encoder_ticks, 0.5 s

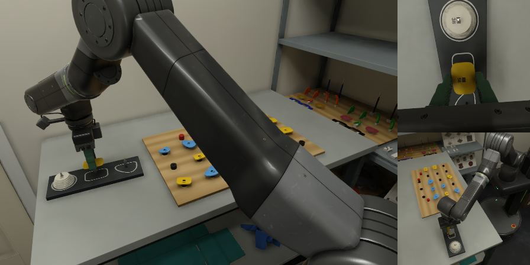R joints -35 61 52 0 66 -55, 641 329 66, 0 0 -100, 100 0 0, 38. Torso joints 447. Base. Camera -32 250 519, 80 -31 -52, -37 -93 -2
1648,2741,2645,2047,2804,1424,38,447,0,0,2048

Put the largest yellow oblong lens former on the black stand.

1650,2754,2654,2050,2780,1427,33,447,0,0,2048
